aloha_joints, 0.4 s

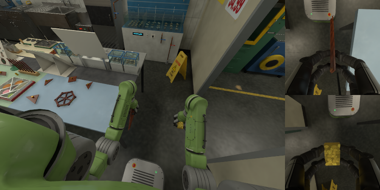R joints -5 -31 70 77 115 154 30, 430 -168 989, 0 0 -100, 1 100 0, 32, tips 18 -24 146, 18 24 146, -18 24 145, -18 -24 145. L joints -3 -25 64 79 107 162 21, 443 180 992, -1 0 -100, 0 100 0, 3, tips 18 8 146, 18 -10 146, -18 -10 146, -18 9 146. Torso joints 814. Base. Camera 124 20 1651, 58 14 -80, 24 -97 0
[-0.056, -0.434, 1.111, 1.379, 1.872, 2.830, 0.362, 0.02, 0.018, 0.008, 0.146, 0.018, -0.010, 0.146, -0.018, -0.010, 0.146, -0.018, 0.009, 0.146, -0.086, -0.547, 1.217, 1.346, 2.006, 2.680, 0.532, 0.25, 0.018, -0.024, 0.146, 0.018, 0.024, 0.146, -0.018, 0.024, 0.145, -0.018, -0.024, 0.145, 0.814, 0.000, 0.000, 0.000]

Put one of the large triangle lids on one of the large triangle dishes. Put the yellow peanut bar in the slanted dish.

[-0.055, -0.403, 1.093, 1.359, 1.878, 2.824, 0.366, 0.00, 0.018, -0.021, 0.129, 0.018, 0.034, 0.111, -0.018, 0.034, 0.111, -0.018, -0.031, 0.118, -0.085, -0.516, 1.202, 1.322, 2.011, 2.675, 0.536, 0.13, 0.018, -0.008, 0.141, 0.020, -0.002, 0.136, -0.016, -0.002, 0.134, -0.017, 0.004, 0.133, 0.814, -0.004, 0.000, 0.000]
